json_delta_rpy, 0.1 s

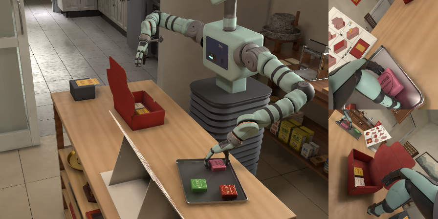R 428 -199 198, 13 12 -98, 73 66 18, 61, tips 13 3 105, 17 76 106, 3 77 105. L 433 505 20, 0 0 -100, -95 31 0, 72, tips 13 3 105, 18 -82 105, 4 -82 106. Base. Camera 1242 1450 877, -45 -77 -46, -87 48 5

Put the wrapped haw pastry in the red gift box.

{"left": {"grip": 0.69, "thumb": {"thumb_x": 0.0, "thumb_y": -4.3, "thumb_z": 0.0}, "index": {"index_x": 0.0, "index_y": 4.8, "index_z": 0.0}, "middle": {"middle_x": 0.0, "middle_y": 4.6, "middle_z": 0.0}}}
